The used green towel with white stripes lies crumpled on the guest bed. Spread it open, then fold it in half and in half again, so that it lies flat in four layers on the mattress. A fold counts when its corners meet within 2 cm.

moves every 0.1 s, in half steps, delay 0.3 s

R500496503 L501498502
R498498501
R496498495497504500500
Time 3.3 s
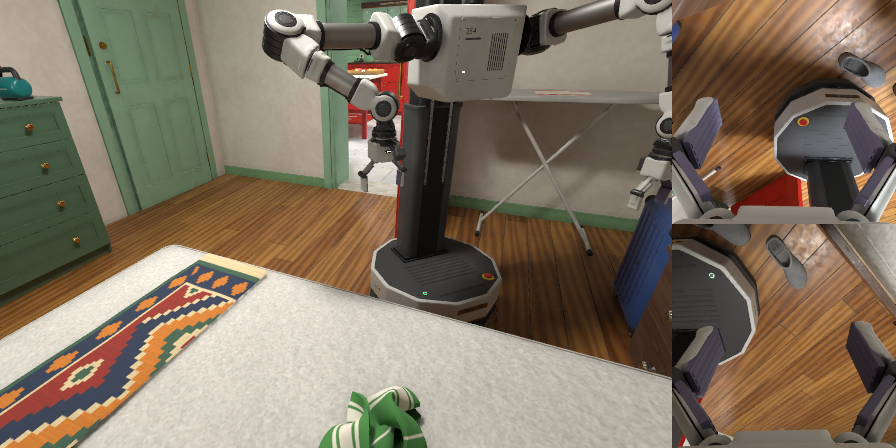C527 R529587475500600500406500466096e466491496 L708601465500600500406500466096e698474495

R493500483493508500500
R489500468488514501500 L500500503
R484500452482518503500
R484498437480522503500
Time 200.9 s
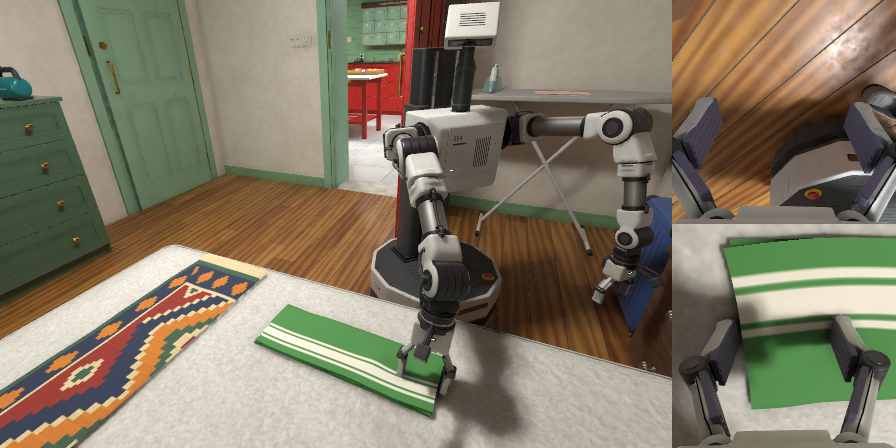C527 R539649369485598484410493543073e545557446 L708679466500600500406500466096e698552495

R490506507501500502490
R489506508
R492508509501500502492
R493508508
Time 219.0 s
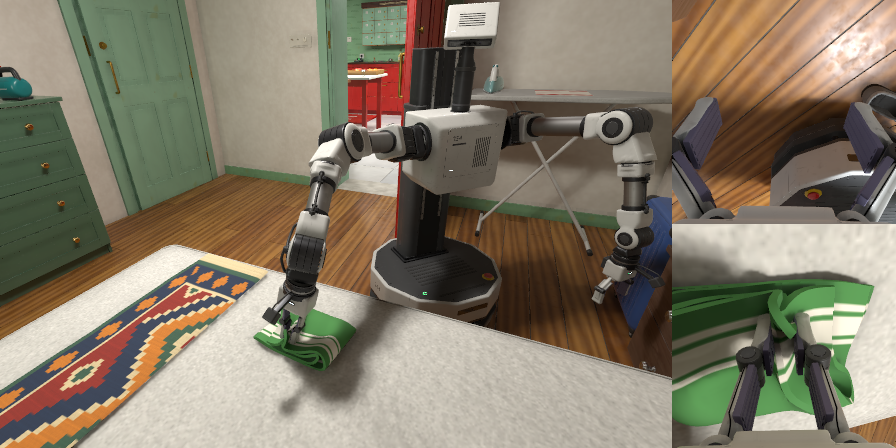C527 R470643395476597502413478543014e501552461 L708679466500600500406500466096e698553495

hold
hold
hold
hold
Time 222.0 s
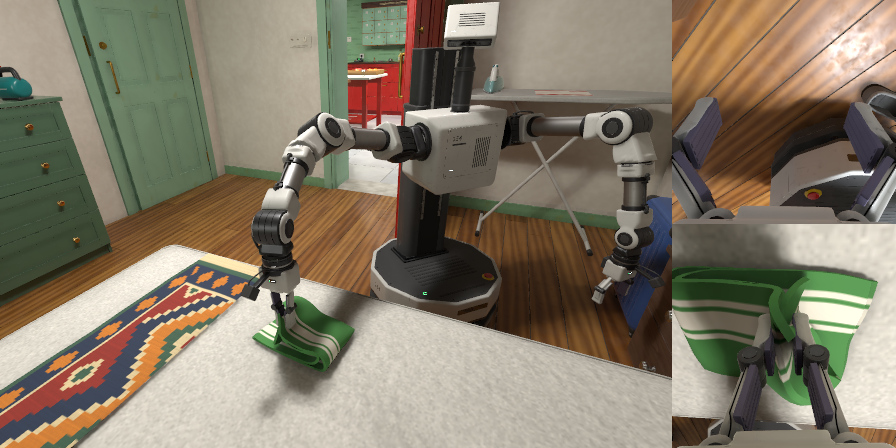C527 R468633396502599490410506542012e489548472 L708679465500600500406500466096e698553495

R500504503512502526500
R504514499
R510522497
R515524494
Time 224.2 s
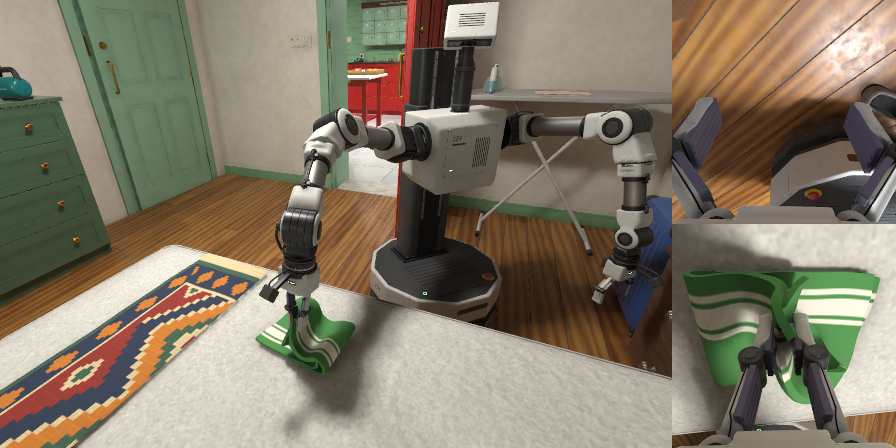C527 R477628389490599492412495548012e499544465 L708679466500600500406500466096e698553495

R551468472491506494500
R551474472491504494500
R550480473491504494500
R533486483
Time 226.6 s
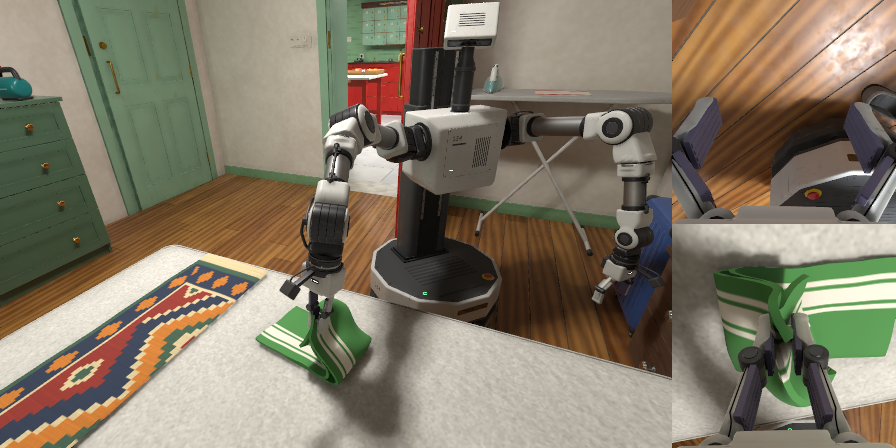C527 R487625384486599493418492557011e508543460 L708679466500600500406500466096e698552495

R477526519516502518500
R480526517513502515500
R485526513506500508500
R488524511500500500500
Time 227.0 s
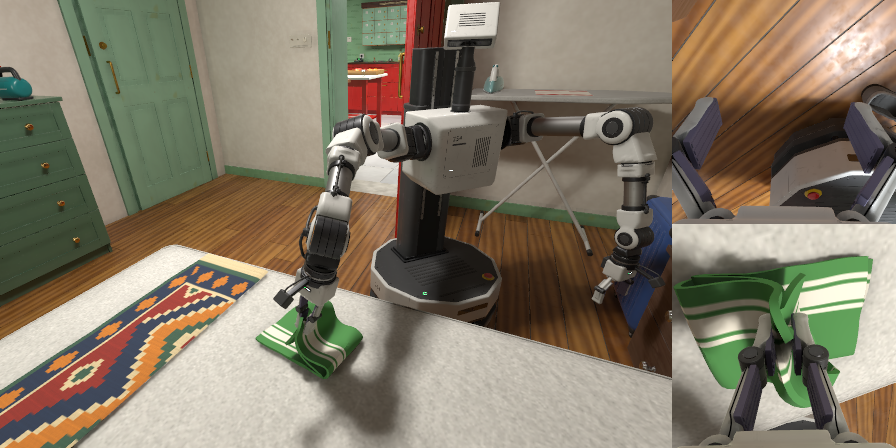C527 R480630388473596506422475557011e511548457 L708680466500600500406500466096e698553495

R493516510
hold
hold
R501496502501500502500
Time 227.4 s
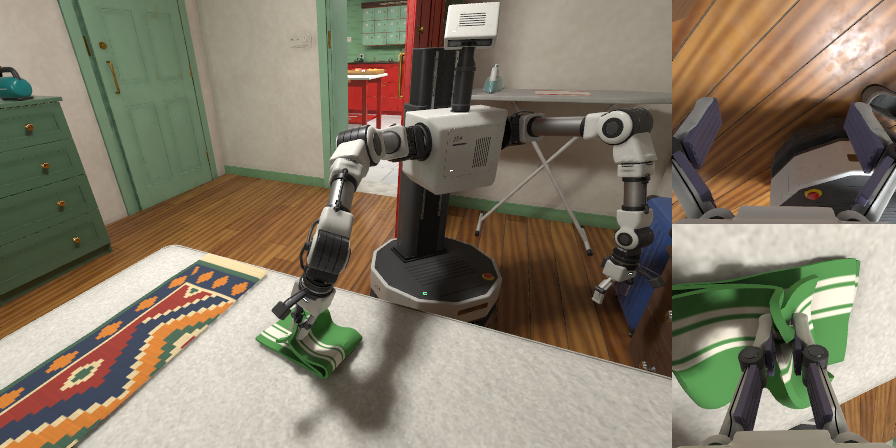C527 R476636390468594511424467556011e512553455 L708680465500600500406500466096e698553495

hold
hold
hold
R498510507491498492500
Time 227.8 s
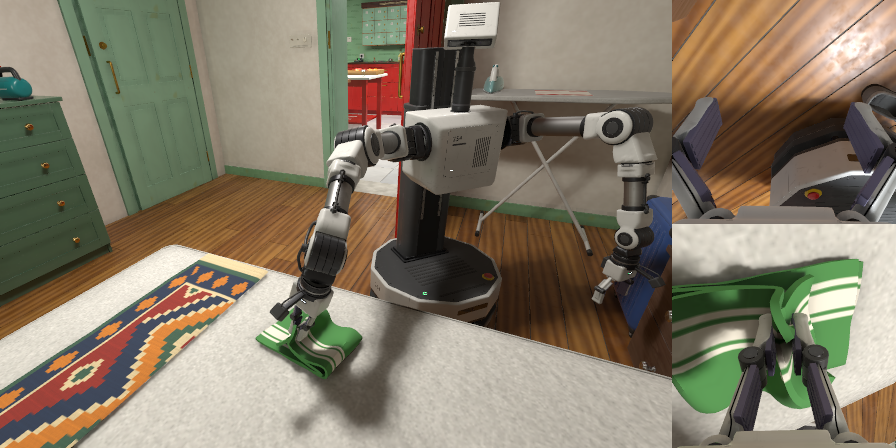C527 R476637391468594510424468556011e511553456 L708679466500600500406500466096e698553495

R493526508485496479500
R492534509479496471500
R495530506479498471500
R499516506485498479500
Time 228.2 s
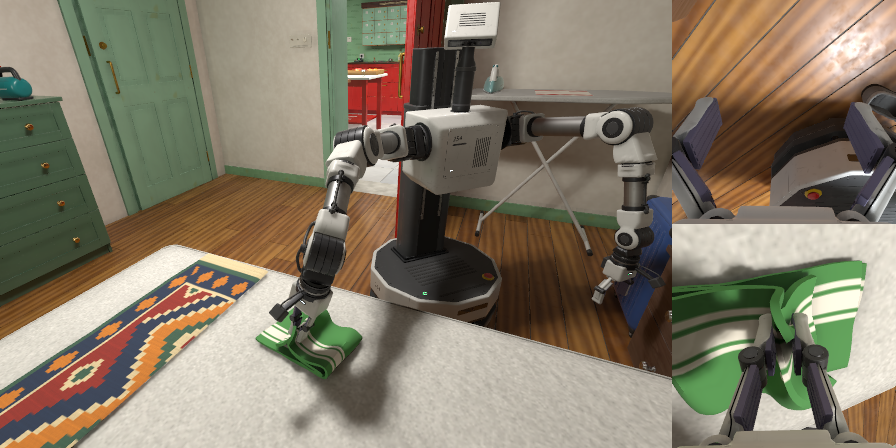C527 R475638391471595507422472556011e510553456 L708680465500600500406500466096e698553495

R501506504
hold
hold
hold
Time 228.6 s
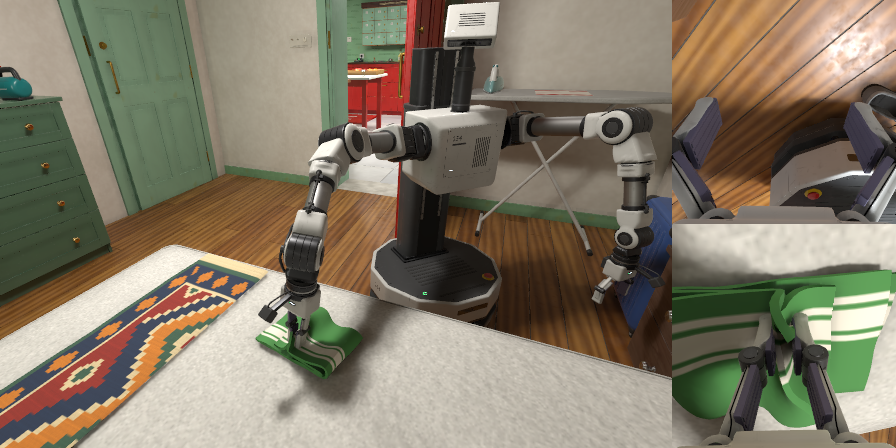C527 R474643392486599497418491557011e501553461 L708679466500600500406500466096e698553495

R498506504494498492510
R495508506488498484517
R490510510487498482500
R488508511490500487513
R487508512
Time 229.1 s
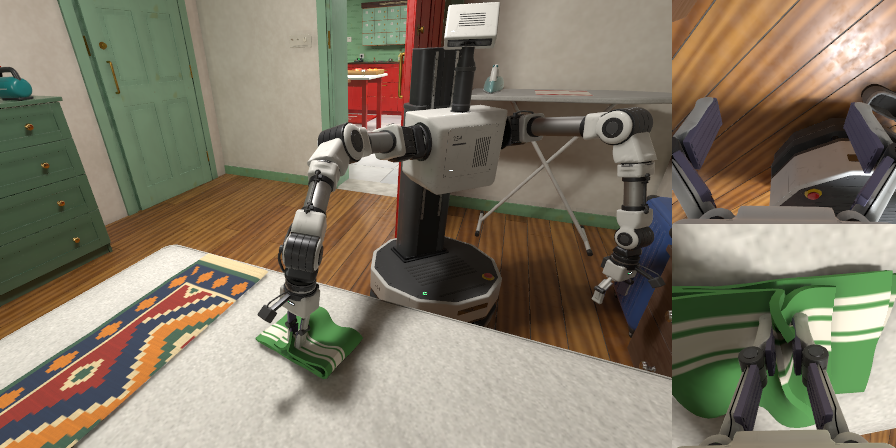C527 R474643392488599496418492557014e500553462 L708680466500600500406500466096e698553495

R488508511500500500513
R487508512502500503500
R488510511502500503513
R488510514502500503500
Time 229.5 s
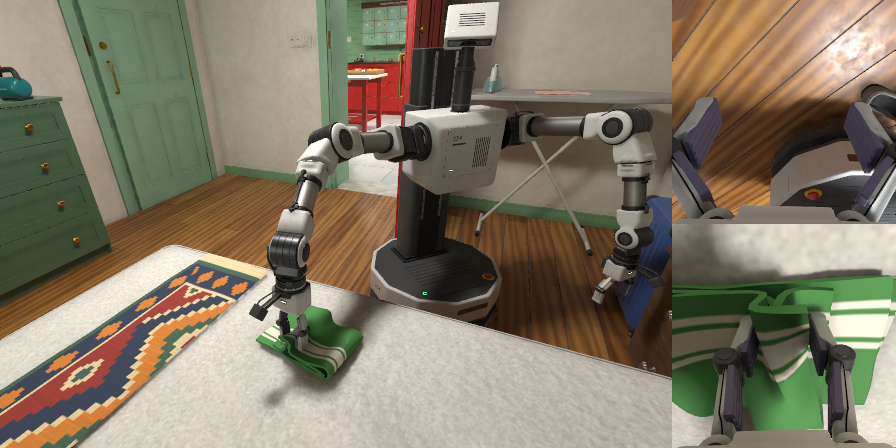C527 R472645393497599489417504556040e495553465 L708679466500600500406500466096e698553495

R488510511502500503511
R488510511
R490512510502500503505
R492508509
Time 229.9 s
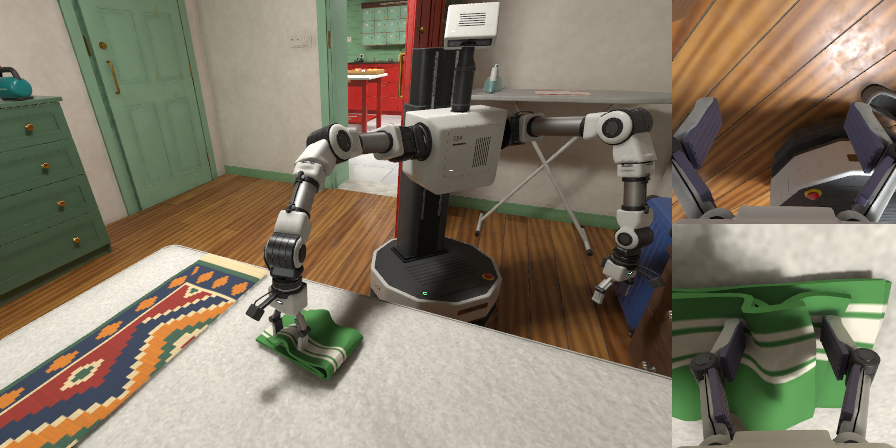C527 R469646395496599490417502556064e494554466 L708680466500600500406500466096e698553495

R494506509
hold
hold
R498506504
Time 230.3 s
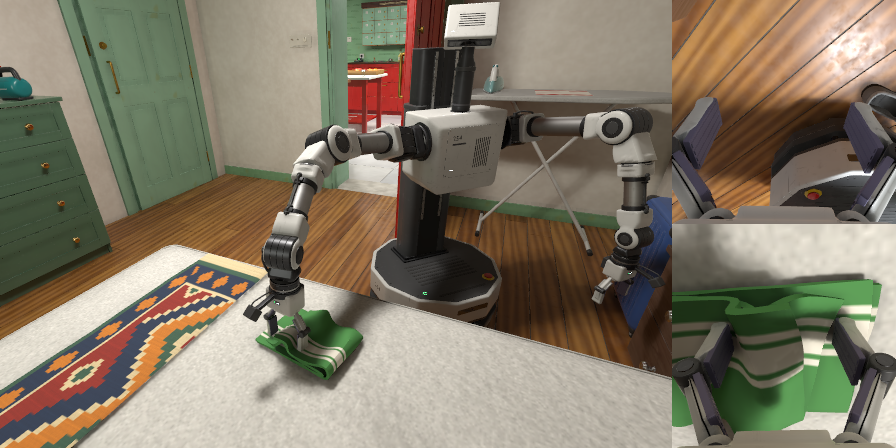C527 R468647396495599490417502556080e493555466 L708679466500600500406500466096e698553495

hold
hold
hold
hold
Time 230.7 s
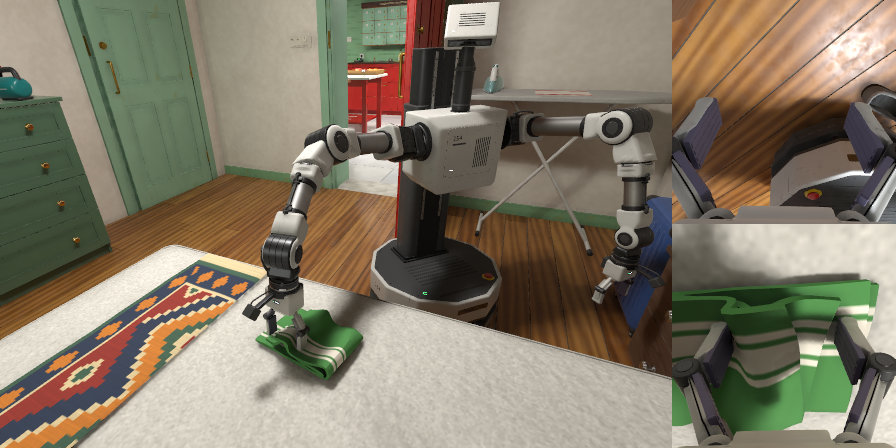C527 R467647396496599490417502556080e492555467 L708680466500600500406500466096e698553495

hold
R499480506
R498454507501500502496
R492442509498500497500
R487444510493498488494
R480458513486498478500
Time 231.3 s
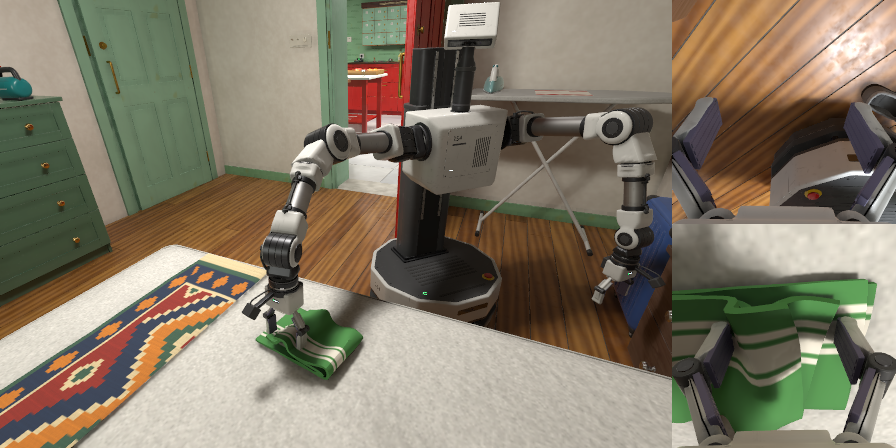C527 R467645396495599490417502556079e492554467 L708680465500600500406500466096e698553495

R473468515481496471494
R470474517481496467500
R470476517481496467493
R475480516481498467500
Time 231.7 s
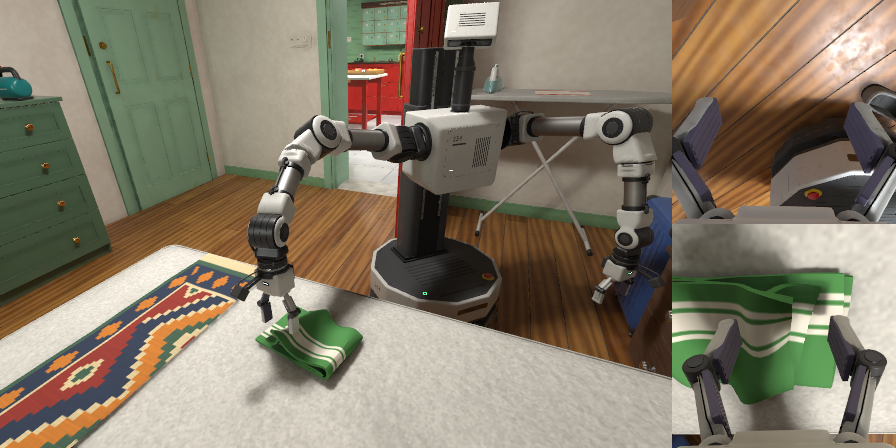C527 R464636398506599484417514555068e486551474 L708680466500600500406500466096e698553495

R481488514479498468492
R490498510479496468500
R495504506479496468491
R500510503478496467500
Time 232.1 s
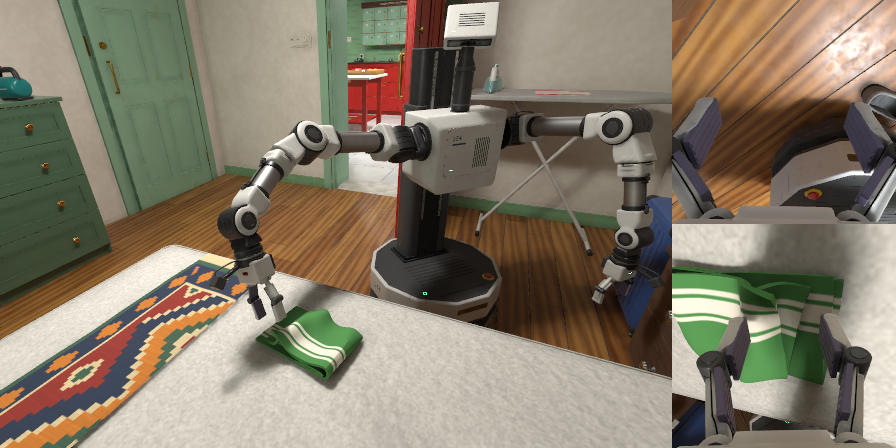C527 R458632400527592472422538549054e477555482 L708679466500600500406500466096e698553495

R503510500479498471500
R504508502483498480500
hold
hold
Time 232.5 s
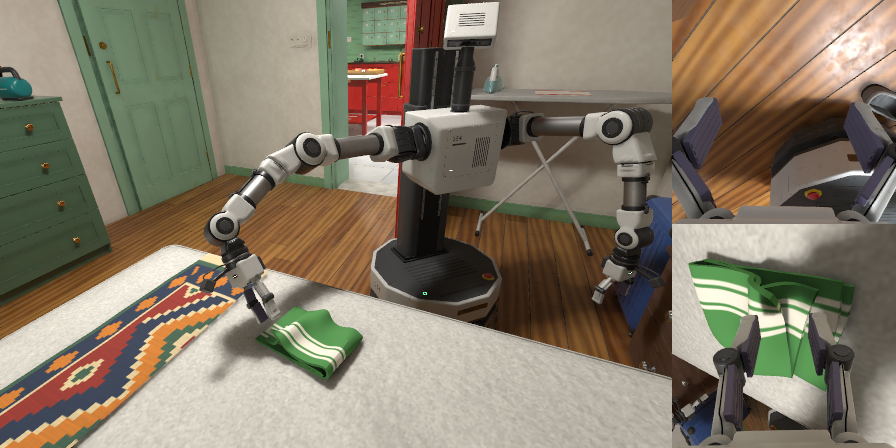C527 R457634401547579461432561541040e476563482 L708679465500600500406500466096e698553495

hold
R502496503
R503502498
R506512488
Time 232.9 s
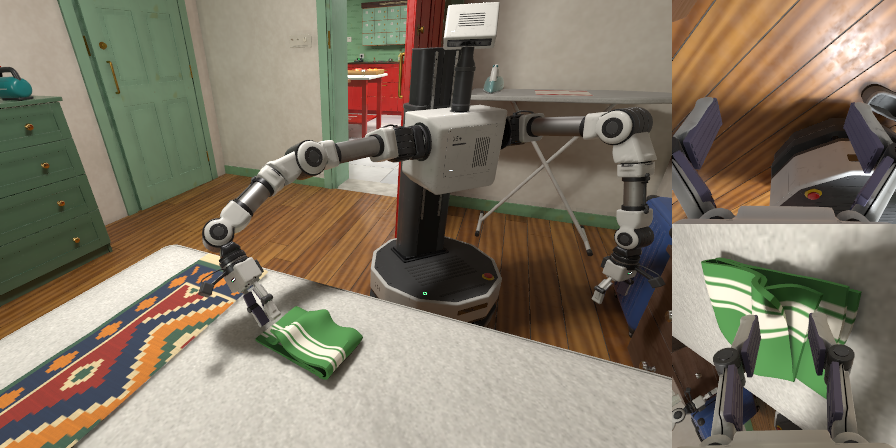C527 R457635401552574457435567537040e476567481 L708679466500600500406500466096e698553495

R511520482
R518522484
R520516487
R523508491
R524502489
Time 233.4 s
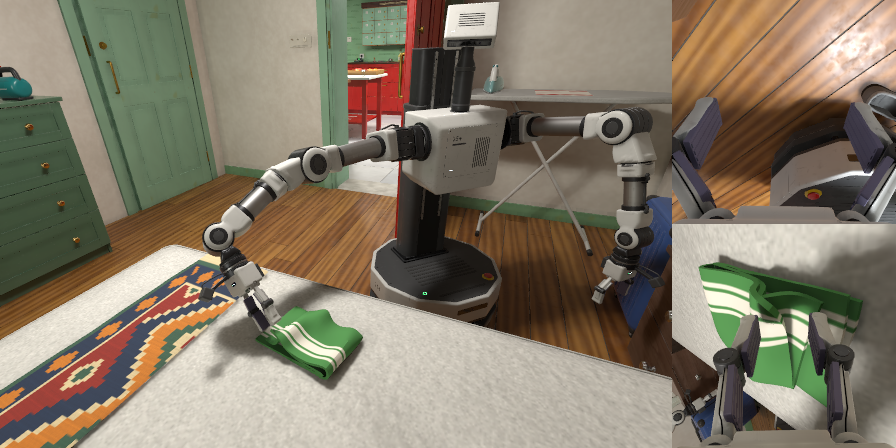C527 R458637398552574457435567537040e480570477 L708680466500600500406500466096e698553495

R523498488
R520496490
hold
R502494503
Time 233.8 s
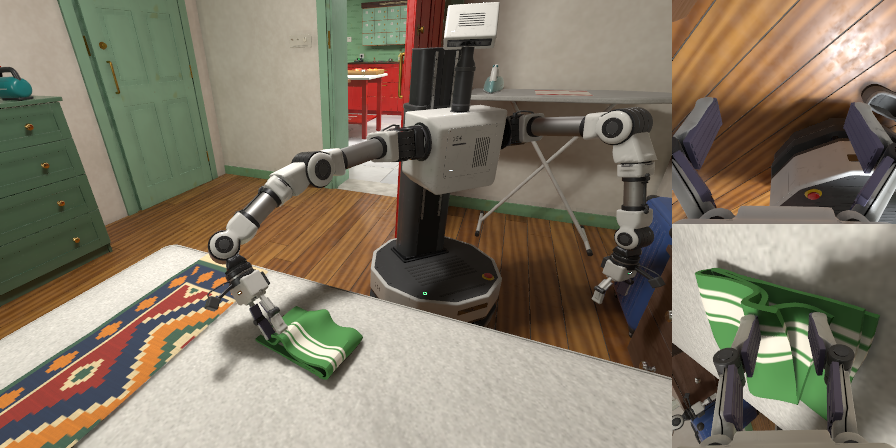C527 R462640395552574457435567537040e482571474 L708679465500600500406500466096e698553495

R496490508
R494488509500500500490
R492488509
R490490510500500500479
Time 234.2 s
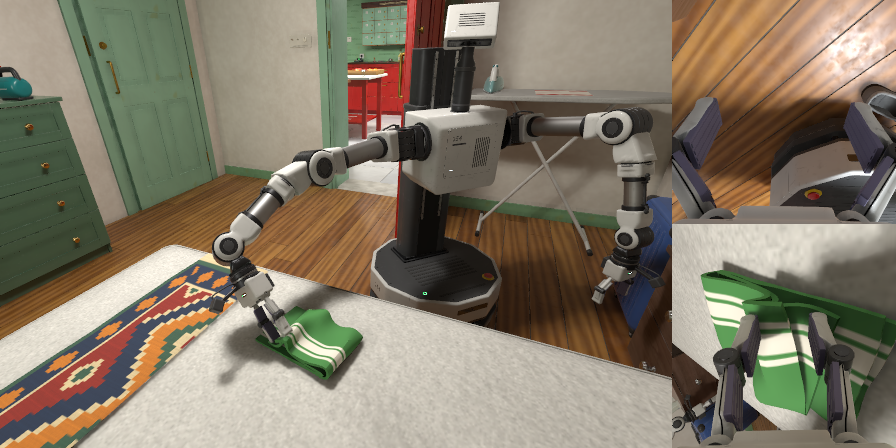C527 R464640394552574457435567537040e482570474 L708680466500600500406500466096e698553495

R490494510
R494496509
R498496507
hold
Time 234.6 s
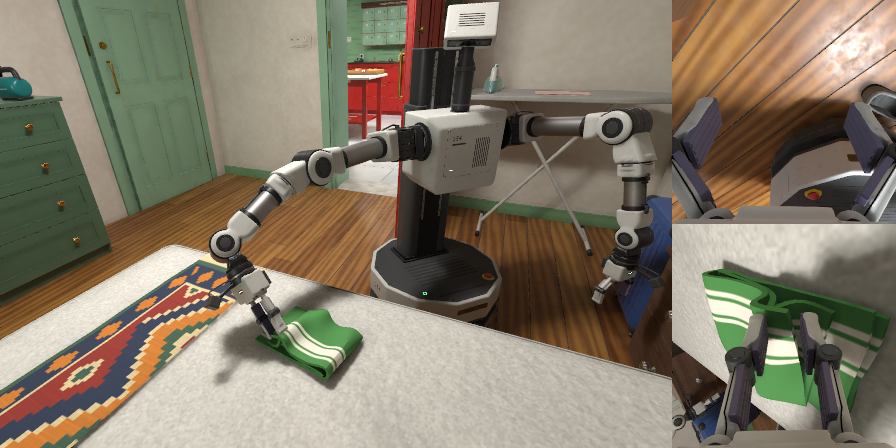C527 R462639395552574457435567537018e482570474 L708679466500600500406500466096e698553495

hold
R502496503500500500492
R502496503500500500492
R502496503500500500486
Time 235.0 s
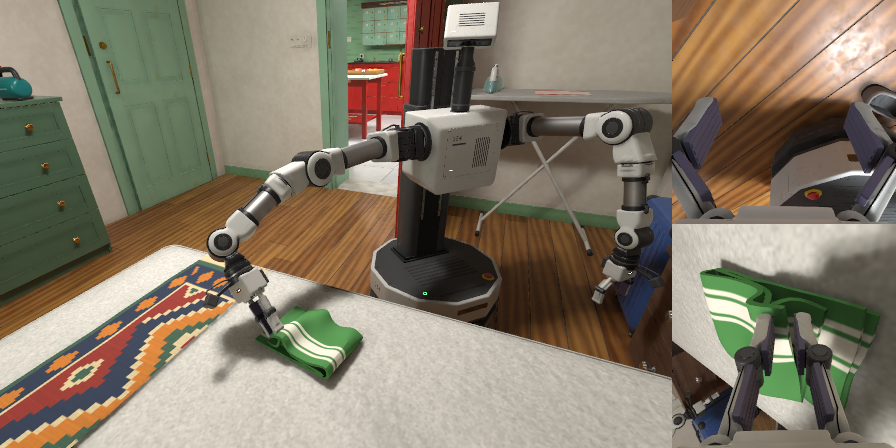C527 R461639396552574457435567537016e481571475 L708679465500600500406500466096e698553495

hold
hold
hold
hold
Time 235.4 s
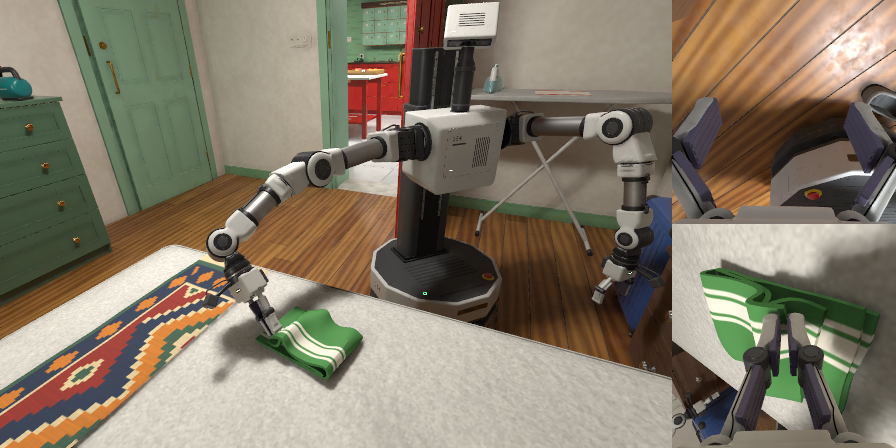C527 R460639396552574457435567537004e481571475 L708679465500600500406500466096e698553495

hold
hold
hold
R505496504
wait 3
R500488507508502511523
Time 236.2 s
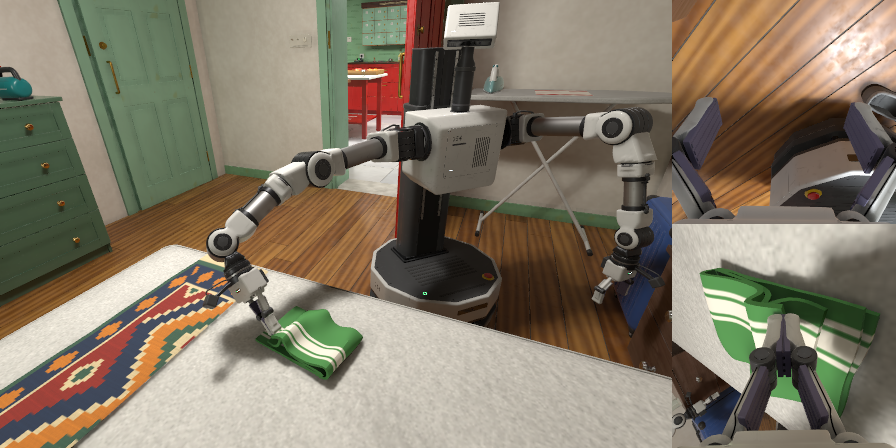C527 R461639396552574457435567537000e481571475 L708679465500600500406500466096e698553495

R500484510514502522540
R506484505516502525540
R512498499514502522540
R517506493513502520520
